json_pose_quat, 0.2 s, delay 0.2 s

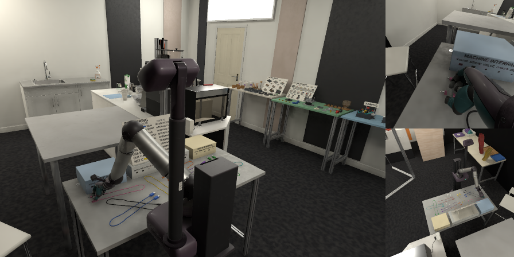R 602 266 22, 7 47 -88, 99 -14 0, 0, tips 18 42 106, 18 60 107, 6 43 74, -10 40 66, -21 39 60. Base. Camera -643 564 901, 73 -59 -34, -61 -79 4
{"arm": {"position": [0.602, 0.266, 0.022], "rotation": [0.160, -0.734, -0.635, -0.183], "gripper": 0.000, "thumb": [0.018, 0.042, 0.106], "index": [0.018, 0.060, 0.107], "middle": [0.006, 0.043, 0.074], "ring": [-0.010, 0.040, 0.066], "little": [-0.021, 0.039, 0.060]}, "base": [0.000, 0.000, 0.000]}

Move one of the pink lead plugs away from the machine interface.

{"arm": {"position": [0.600, 0.266, 0.015], "rotation": [0.164, -0.718, -0.652, -0.178], "gripper": 0.012, "thumb": [0.017, 0.028, 0.108], "index": [0.018, 0.066, 0.108], "middle": [0.006, 0.044, 0.075], "ring": [-0.011, 0.040, 0.066], "little": [-0.021, 0.039, 0.059]}}
